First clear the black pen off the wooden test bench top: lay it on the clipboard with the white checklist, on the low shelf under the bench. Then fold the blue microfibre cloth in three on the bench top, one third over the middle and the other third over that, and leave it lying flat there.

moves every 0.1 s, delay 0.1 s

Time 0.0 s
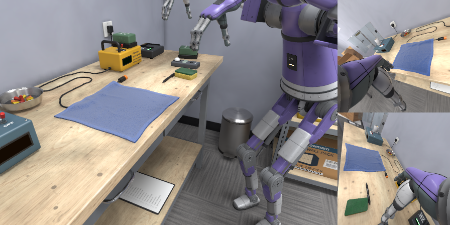C529 R512531525500600500406500465096t515488623i521606624m504606625r487607622e577504593 L534539424500600500594500535096t515512623i521394624m504394625r487393622e597508371

hold
Rm500498500
Ri498500500m500481499r500489501
Ri496500500m500456485r500458494
Ri495500500m502444462r502436467
Rm502458456r503448447
Ri498500500m502482468r502477457
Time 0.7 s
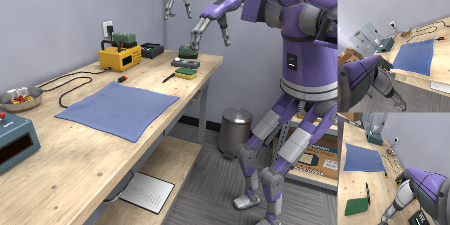C529 R512531525500600500406500465076t515488623i517605624m505553600r488551604e577504593 L534539424500600500594500535096t515512623i521394624m504394625r487393622e597508371

Rm501496486r501496478
Rm500499494r500499493
Rm500500496r500500495
R500501501m500500497r500501496
R499503503499502499500
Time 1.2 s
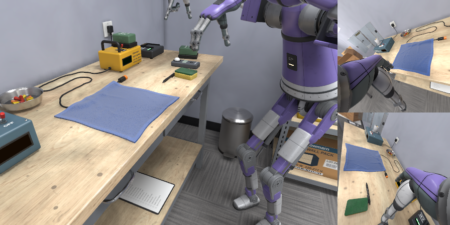C529 R512531525500600500406500465072t515488623i516605624m506544575r490540567e577504593 L534539424500600500594500535096t515512623i521394624m504394625r487393622e597508371

R498506506498504499500
R497510510498507498500e502511504
R496516512497510497500e502514504
R496520513496512496500e501518504
R495525511495512495500e497526503
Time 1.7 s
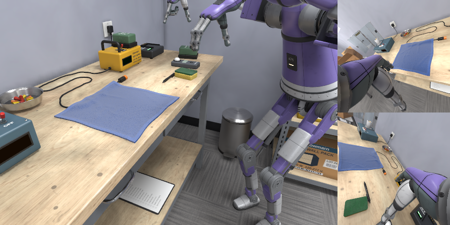C529 R511537529504600494402503478072t515488623i516605624m506544575r490540566e577511594 L534539424500600500594500535096t515512623i521394624m504394625r487393622e597508371

R495527507495512494500e493529501
R495530501496512494500e489529498
R495531495497512494500e486528495 Le499500500
R495530489498511495500e482527491
R494527482498509496500e479525488
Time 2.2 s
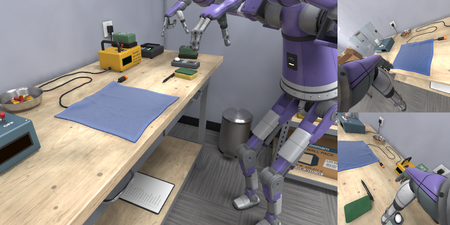C529 R509551529512598486401512497072t515488623i516605624m506544575r490540566e573523594 L534539424500600500594500535096t515512623i521394624m504394625r487393622e597508371

R494524477499507497500e477522486
R495519475501505498500e476517484
R496515474502504499500e476512482
R496511476502504500500e478507482
R497508479502503501500e482504485
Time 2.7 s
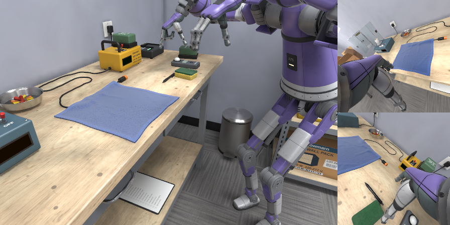C529 R506561517514598485401515507072t515488623i516605624m506544575r490540566e561533586 L534539424500600500594500535096t515512623i521394624m504394625r487393622e597509371

R497506483502502502500e486503488
R498503487502501502500e489500490
R499501492e493499493
R500500497e497499497
hold
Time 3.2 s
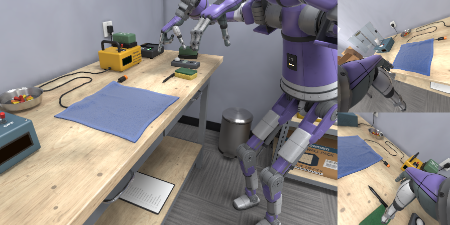C529 R505563510511599487401513511072t515488623i516605624m506544575r490540566e554534580 L534539424500600500594500535096t515512623i521394624m504394625r487393622e597509371

R500500500500500500500
hold
Rt500502500i500499500
R500505499501502501500t500507502i500493502
R499511497502505502500t500512501i500489501
R498518494503508502500t500514500i499485498
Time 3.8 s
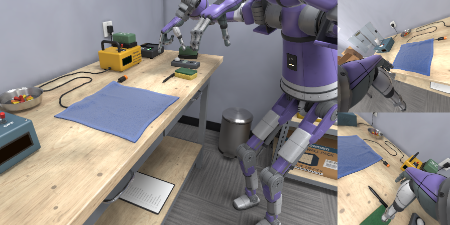C529 R505564510510599488402512513066t515492624i516601625m506544575r490540566e554535580 L534539424500600500594500535096t515512623i521394624m504394625r487393622e597509371

R497523492504510503500t500511497i499488495
R497527491505511504500t500509492i500489487
R497530492506511504500t500511485i501488485
R497533492506511503500t500510485
R497535492505511503500t500505491i501497494
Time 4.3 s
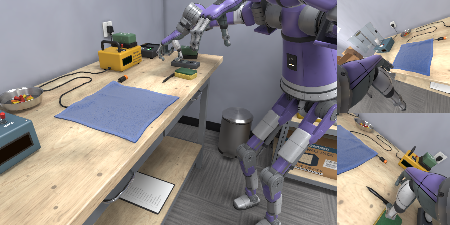C529 R503577506503600495405504531034t516512614i516578611m506544575r490540566e549542573 L534539424500600500594500535096t515512623i521394624m504394625r487393622e597509371

R498533494504508502500t500501498i500501500
R498529496503506501500t501508498i501494498m500500498r500500498
R499522498t500501499i500499499m500500499r500499500
R500515499t501506498i501494498m500500498r500500499
R500509499t500498499i499503500m500500501r500500501
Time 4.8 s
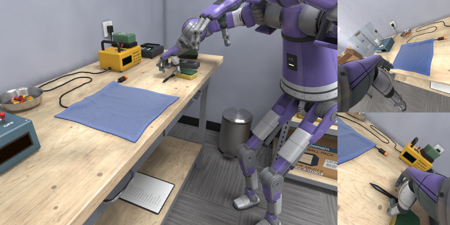C529 R502592504501600500409500542025t516519607i517574607m506544573r490540565e547550566 L534539424500600500594500535096t515512623i521394624m504394625r487393622e597509371

hold
hold
Ri500501501
Rt500501500i500499501
R500502501t501505500i501495500
R500504501
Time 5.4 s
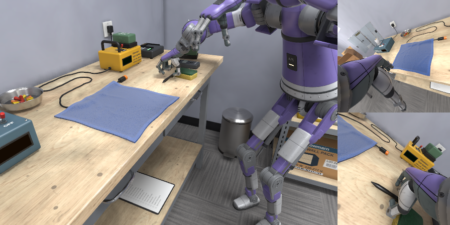C529 R502593504500600500409500542027t516518606i516576608m506544574r490540566e547551566 L534539424500600500594500535096t515512623i521394624m504394625r487393622e597509371

R500506501i501495500
R500506501500500501500t500502500i500496500
R501506501
R501506501t500501500
R500506502t500499500i500499500
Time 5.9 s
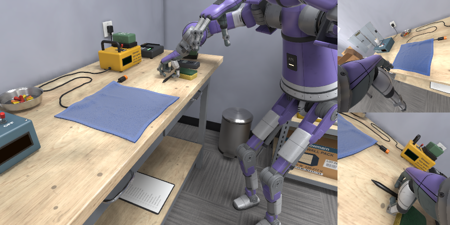C529 R502597505500600500409500542018t517523606i517569607m506544574r490540566e548551566 L534539424500600500594500535096t515512623i521394624m504394625r487393622e597509371

R500506502t500504499i501495499m500500498r500500499
R500506501t500502500i500500501m500499500r500500501
R500506500t500504499i500496499m500500499r500500499
R500500500t500500501i499503501m500500501r500500501
hold
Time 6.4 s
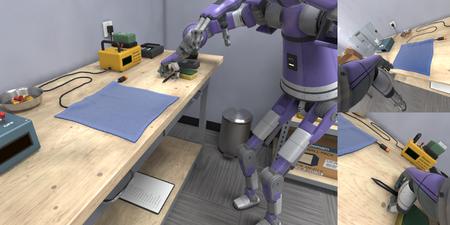C529 R502598505499600500409499542013t517526605i518566607m506543573r490540566e548552567 L534539424500600500594500535096t515512623i521394624m504394625r487393622e597509371

Ri499504501
Ri499503501
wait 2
Rt501504500i500497501
Rt501505500i501496501
Ri501495500
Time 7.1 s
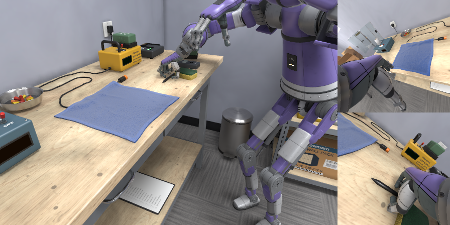C529 R502598505499600500409499542015t517526606i517569607m506544574r490540566e548552567 L534539424500600500594500535096t515512623i521394624m504394625r487393622e597509371

Ri500495500
Ri500495500
Rt500501500i500495500
R500502500t500502500i501495500
Rt500503500i501495500
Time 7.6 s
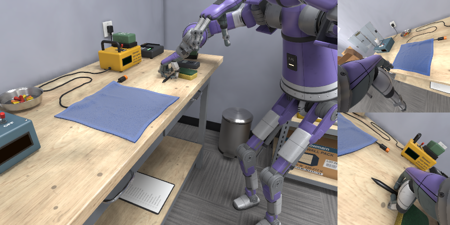C529 R502598505500600500409499542007t518531606i518561607m506544574r490540566e548552567 L534539424500600500594500535096t515512623i521394624m504394625r487393622e597509371

R500501500t500504500
Ri500496501
Rt500500499i500499500r500500499
Rt500502498i500498498m500500498r500500497
Ri500497498m500500497
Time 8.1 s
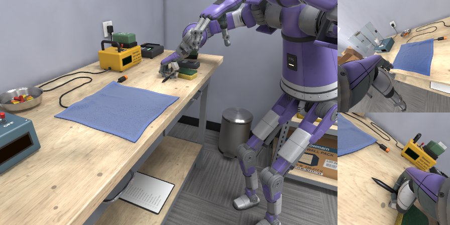C529 R502598505499600500409499542002t517533607i519557608m506544574r490540566e548552567 L534539424500600500594500535096t515512623i521394624m504394625r487393622e597509371

Rt500504499m500500497r500500497
Rm500500497r500500497
Ri501496499m500500497
Rm500500497r500500497
R500500500m500500497r500500497 Lt500497501i500503501m500504500r500504500
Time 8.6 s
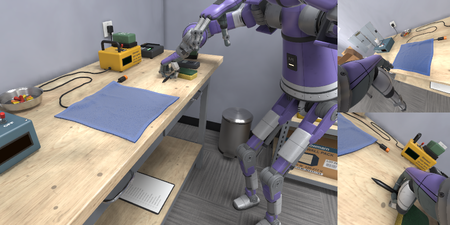C529 R502598505499600500409499542001t517534606i519557607m506544570r490540562e548552567 L534539424500600500594500535096t515512623i521394624m504394625r487393622e597509371

R500497500 Lt500491501i500509501m500509500r500510500
R500493500m500500497r500501498 L499501499t500488501i500511501m500512500r500512500
R500489500 Lt500488500i500512500m500512500r500512500
R500486500 Lt500489500i500511500m500512500r500512500
R500482500t501504498m500501499r500501499 L499501499501501500500t500488500i500511500m500512500r500512500
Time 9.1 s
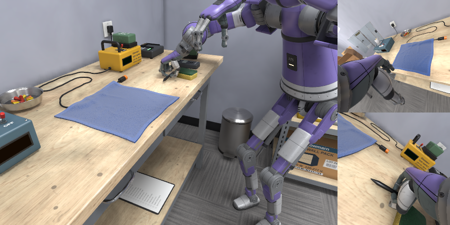C529 R502596505500600500409500542001t517534606i519556607m506544565r490541558e548551567 L534539424500600500594500535079t515500624i521406626m504406625r488406622e597509371

R501477500500499500500 L499502499t500486500i500511500m500512500r500512500
R502471503500497499500 L499503498501501499500t500488500i500511500m500512500r500512500
R503468507500493498500 L498503498501501499500t500494500i500507500m500507500r500505500
R506472511501487498500 L497504498502501499500t501488498i500507499m500504499r500505500
R508479514502483498500 L497504498502501500500t499500500i500503500m500502500
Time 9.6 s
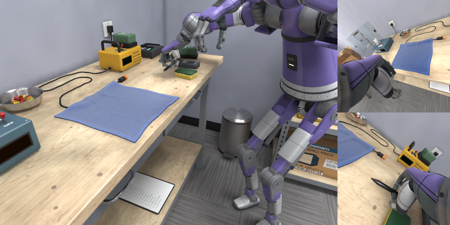C529 R503583506501600500407501538001t518534606i519556607m506545564r490542557e547546569 L533540424501600502594499534045t515483624i521423626m504424625r488423622e598510370

R510487516502481498500 L498504497502502500500t500498500i500503500m500503500r500503500
R510492516502480497500 L498504497t501488498i500509499m500505499
R510496516502480497500 L497505497502501499500t500501500i500501500m500501500
R509498516502481498500 L497505497502501499500t500502500
R509500516502482498500 L497504496502502499500t499506501m500499501
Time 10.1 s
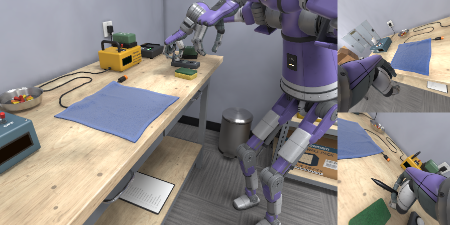C529 R508576514504600505400504505001t518534606i519556607m506545564r490542557e557537582 L532543422502600505595497531028t516473623i521431625m504428624r488426622e599512369

R509501516502481498500 L497504497
R509502514503481498500 L497504497502501499500
R509502512503481499500 L497505497502502499500
R509502508504482499500 L497504497
R508502503504482499500 L497504497502501500500
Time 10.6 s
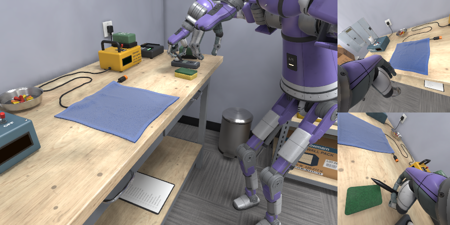C529 R512577522504599511404507472001t518534606i519556607m506545564r490542557e569528591 L530545421504600508596494528037t515479624i521427625m504427625r488426622e600515368

R507502497505482500500 L497505497502501499500
R507501492506481501500 L497505496502502499500
R507501486506482502500 L497504496
R506501480506483503500 L497504497502502499500
R505502474507483504500 L497505498
